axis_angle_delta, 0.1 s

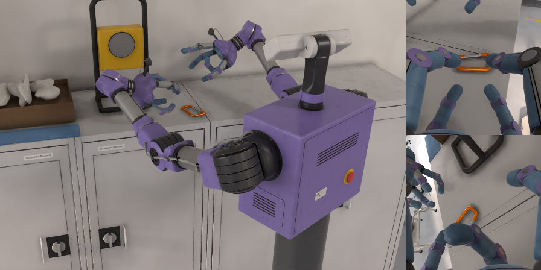R 794 -332 129, 33 77 -54, -21 -50 -84, 71, tips 0 -116 178, 77 0 179, 0 -26 113, -77 0 179. L 737 -121 95, -12 -91 -39, -74 -18 65, 61, tips 0 40 179, 39 0 179, 0 -40 179, -40 0 179. Camera -707 1119 884, 64 -63 -45, -69 -72 2

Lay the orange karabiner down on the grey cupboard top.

right position: 0.0 0.0 0.0; gripper: 7.1; thumb: 0.0 0.0 0.0; index: 0.1 0.0 0.0; middle: 0.0 0.0 0.1; ring: 0.0 0.0 0.1
left position: 0.2 1.1 1.0; rotation: -0.96 0.17 0.21 0.8; gripper: 6.1; thumb: 0.0 0.0 0.0; index: 0.0 0.0 0.0; middle: 0.0 0.0 0.0; ring: 0.0 0.0 0.0
